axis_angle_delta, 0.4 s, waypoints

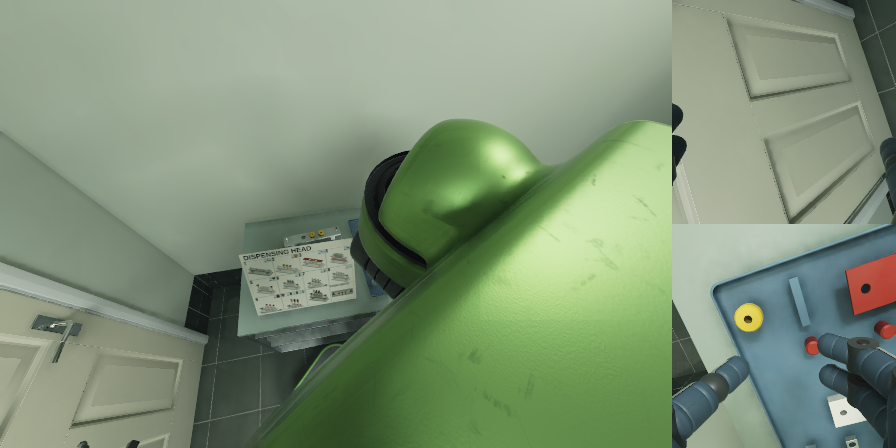R -77 -751 117, 0 0 -100, 79 62 1, 46, tips 0 -32 145, 12 31 147, -12 31 146. L 427 421 184, 68 18 -71, -68 -18 -71, 126, tips 0 75 145, 12 -74 147, -12 -74 147. Base. Head -52 55. Camera 75 -59 991, 35 -45 -82, -79 -61 0

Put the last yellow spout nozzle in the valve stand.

right position: -3.4 -1.4 -3.6; rotation: -0.77 0.64 -0.04 0.4; gripper: 4.5; thumb: 0.0 0.0 0.0; index: 0.0 0.0 0.0; middle: 0.0 0.0 0.0
left position: 0.0 0.0 0.0; rotation: 0.35 0.74 0.57 0.1
base: 0.0 0.0 0.0
head: 0.1 0.0
